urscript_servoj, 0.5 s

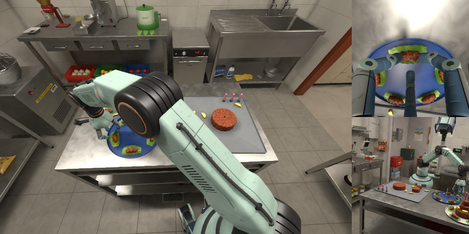R joints -36 44 67 -6 62 71, 492 368 922, 0 0 -100, 84 -54 0, 34, tips 0 -25 147, 22 13 146, -22 13 146. Torso joints 255. Base. Head -20 52. Camera 45 184 1497, 59 -21 -78, -34 -94 0
servoj([-0.6284, 0.7691, 1.1676, -0.0987, 1.0788, 1.2445])
rq_move(194)
set_thumb([0.000, -0.025, 0.147])
set_index([0.022, 0.013, 0.146])
set_middle([-0.022, 0.013, 0.146])
set_torso([0.255])
set_base([0.000, 0.000, 0.0000])
set_head([-0.3421, 0.8991])

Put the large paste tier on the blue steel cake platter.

servoj([-0.6335, 0.7132, 1.1415, -0.0954, 1.1621, 1.2410])
rq_move(106)
set_thumb([0.000, -0.055, 0.147])
set_index([0.048, 0.028, 0.146])
set_middle([-0.047, 0.027, 0.146])
